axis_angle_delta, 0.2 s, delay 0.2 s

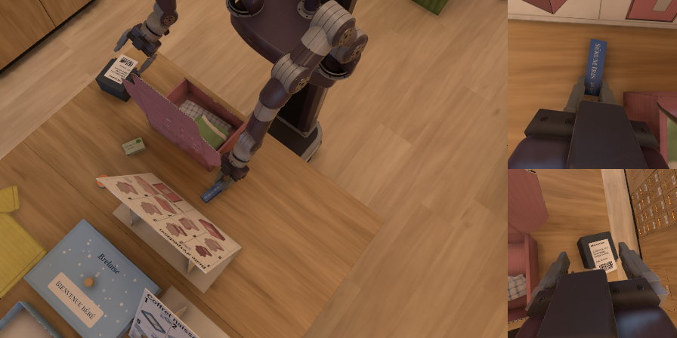R 441 -388 199, 63 -32 -71, 2 -90 43, 94. L 540 106 21, 56 -9 -82, -17 -99 0, 29. Base. Camera 864 449 1355, -31 -20 -93, -63 78 4

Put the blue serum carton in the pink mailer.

right position: 0.0 0.0 0.0; rotation: -0.70 0.71 -0.01 0.1
left position: -3.0 0.2 4.3; rotation: -0.26 -0.95 0.18 0.1; gripper: 2.4
base: 0.0 0.0 0.0
